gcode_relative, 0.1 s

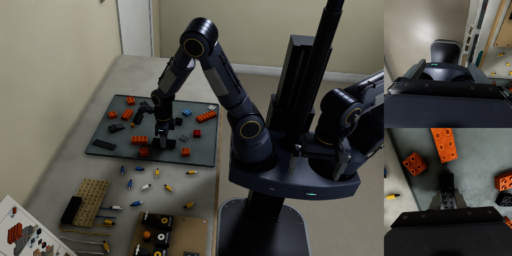R -8 -505 26, 0 0 -100, -100 -1 0, 31. L 308 -21 264, 0 0 -100, 0 -100 0, 110. Base. Camera 945 -304 906, -77 -7 -64, -12 99 4

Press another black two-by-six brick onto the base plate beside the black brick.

T1 G91 G1 X0.1 Y0.9 Z6.3 A0.0 B0.0 C0.0 S0.3
